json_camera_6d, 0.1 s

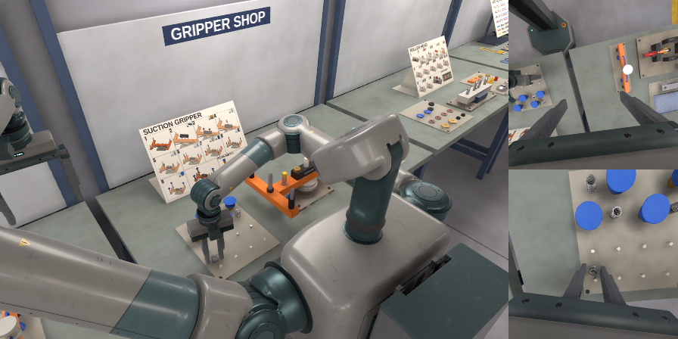R -128 278 1084, 1 81 59, 91 -25 33, 34. L -468 81 765, 2 80 59, -83 34 -44, 128. Base. Camera 887, -2 -81 -59
{"right": {"position": [-0.128, 0.278, 1.084], "rotation": [-0.416, -0.532, 0.737, 0.909, -0.253, 0.330], "gripper": 0.034}, "left": {"position": [-0.468, 0.081, 0.765], "rotation": [0.562, 0.484, -0.671, -0.827, 0.344, -0.445], "gripper": 0.128}, "base": [0.000, 0.000, 0.000]}

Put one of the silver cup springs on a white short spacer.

{"right": {"position": [-0.128, 0.278, 1.083], "rotation": [-0.416, -0.533, 0.737, 0.909, -0.253, 0.330], "gripper": 0.000}, "left": {"position": [-0.468, 0.081, 0.765], "rotation": [0.562, 0.484, -0.671, -0.827, 0.343, -0.446], "gripper": 0.128}, "base": [0.000, 0.000, 0.000]}
